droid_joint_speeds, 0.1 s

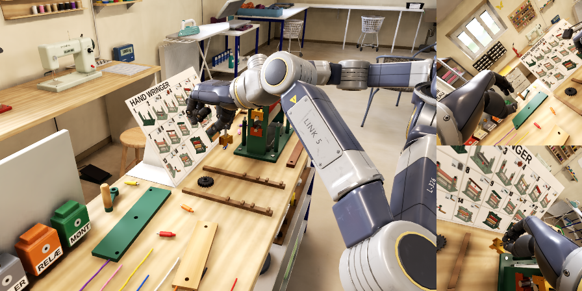R joints -4 81 -72 44 41 -72 55, 688 24 137, 0 0 -100, 100 -10 0, 0, tips 15 41 125, 25 54 126, 6 51 125, -10 41 59, -22 41 53. L joints 88 79 -61 116 67 -64 25, 490 356 313, 43 0 -91, -91 0 -43, 24, tips 15 -27 124, 23 -66 125, 6 -67 125, -10 -40 66, -21 -39 60. Torso joints 606. Base. Camera 61 836 600, 56 -68 -47, -77 -63 0

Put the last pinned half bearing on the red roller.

[0.07, 0.38, 0.07, 0.06, 0.17, -0.42, 0.03, 1.00, 0.000, 0.000, 0.000, 0.000, 0.000, 0.000, 0.000, 0.000, 0.000, 0.000, 0.000, 0.000, 0.000, 0.000, 0.000, 0.00, -0.01, -0.01, 0.00, -0.01, 0.00, 0.00, 0.74, 0.000, 0.000, 0.000, 0.000, 0.000, 0.000, 0.000, 0.000, 0.000, 0.000, 0.000, 0.000, 0.000, 0.000, 0.000, 0.003, 0.000, 0.000, 0.00]
